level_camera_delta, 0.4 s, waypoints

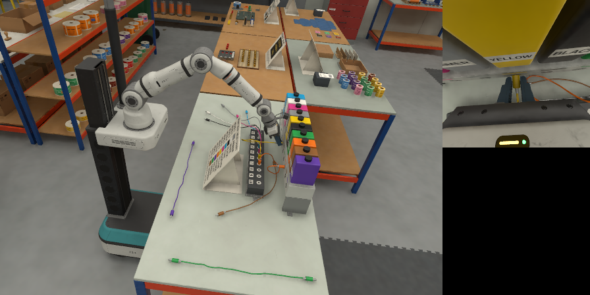R 369 929 1243, 50 87 -6, -12 0 -99, 16. Base. Camera 1066, 4 62 78, 100 -7 0

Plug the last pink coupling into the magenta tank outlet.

R499500500500500500516 B500500500
